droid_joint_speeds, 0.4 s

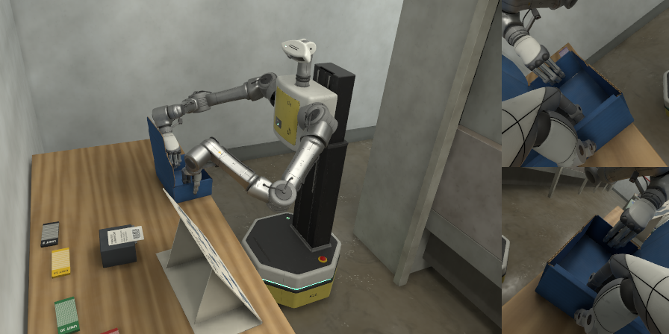R joints 56 43 -46 100 91 -77 -37, 624 -106 39, 1 -5 -100, -9 99 -5, 3, tips 17 41 132, 24 60 134, 6 61 133, -11 61 130. L joints 47 41 -32 105 84 -87 -33, 608 140 42, 0 6 -100, 0 100 6, 4, tips 18 -44 133, 25 -64 135, 6 -63 133, -11 -62 131. Torso joints 603. Base. Camera 1030 1543 1009, -38 -78 -50, -91 41 5

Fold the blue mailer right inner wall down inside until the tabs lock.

[0.03, 0.04, 0.04, 0.07, 0.03, -0.03, 0.07, 1.00, 0.000, 0.000, 0.000, 0.000, 0.000, 0.000, 0.000, 0.000, 0.000, 0.000, 0.000, 0.000, 0.02, 0.01, 0.02, 0.02, 0.03, -0.02, 0.02, 1.00, 0.000, 0.000, 0.000, 0.000, 0.000, 0.000, 0.000, 0.000, 0.000, 0.000, 0.000, 0.000, 0.001, 0.000, 0.000, 0.000]
